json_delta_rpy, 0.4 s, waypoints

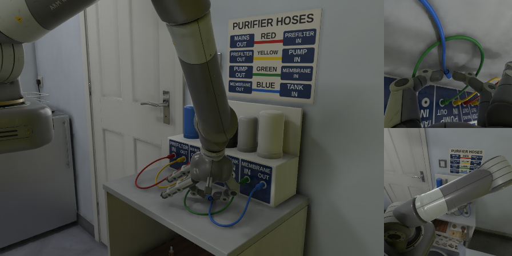R 556 -104 19, 26 38 -89, -69 71 10, 18, tips 0 -22 158, 30 125 157, 0 19 160, -30 125 157. Camera 40 -728 394, 57 79 -21, 81 -59 0

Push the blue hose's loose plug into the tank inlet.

{"arm": {"position": {"x": 1.6, "y": -1.9, "z": -7.4}, "grip": 0.11, "thumb": {"thumb_x": 0.0, "thumb_y": -0.2, "thumb_z": -0.4}, "index": {"index_x": 0.0, "index_y": 0.2, "index_z": -0.5}, "middle": {"middle_x": 0.0, "middle_y": 0.2, "middle_z": 0.1}, "ring": {"ring_x": 0.0, "ring_y": -0.6, "ring_z": -0.2}}}
